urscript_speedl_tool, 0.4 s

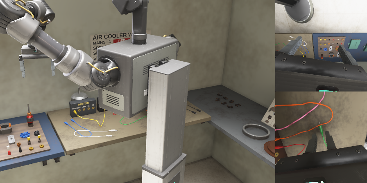R 93 900 1861, 17 98 12, 55 0 -83, 26. L -415 463 1267, 0 100 0, -97 0 -22, 110. Base. Camera 969, 1 39 92, 100 -2 0

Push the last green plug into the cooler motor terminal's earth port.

speedl(in_tool([-0.011, 0.000, 0.114, 0.00, 0.00, 0.00]), a=5) # right
rq_move(195) # right
speedl(in_tool([0.000, 0.000, 0.000, 0.00, 0.00, 0.00]), a=5) # left
rq_move(0) # left
set_base([0.000, 0.000, 0.000])
